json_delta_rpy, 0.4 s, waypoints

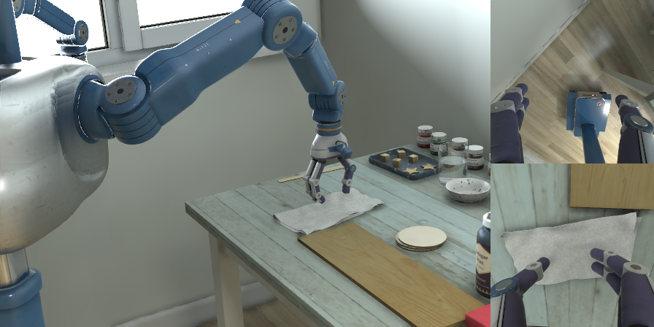R 540 -481 58, -1 0 -100, -75 66 1, 62, tips 0 -43 146, 12 35 147, -12 37 147. L 659 225 186, 0 0 -100, 0 -100 0, 126, tips 0 75 145, 12 -74 147, -12 -74 147. Camera -1117 -874 759, 88 32 -34, 31 -95 -8

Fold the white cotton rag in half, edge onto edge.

{"right": {"position": {"x": 4.2, "y": 3.6, "z": -20.4}, "rotation": {"roll": 0.4, "pitch": -0.1, "yaw": 4.6}, "grip": 0.33, "thumb": {"thumb_x": 0.0, "thumb_y": 11.5, "thumb_z": -1.5}, "index": {"index_x": 0.0, "index_y": -7.2, "index_z": -1.0}, "middle": {"middle_x": 0.0, "middle_y": -8.7, "middle_z": -1.5}}, "left": {"position": {"x": 0.8, "y": -0.4, "z": 0.6}, "rotation": {"roll": 0.0, "pitch": -0.1, "yaw": 0.0}}}
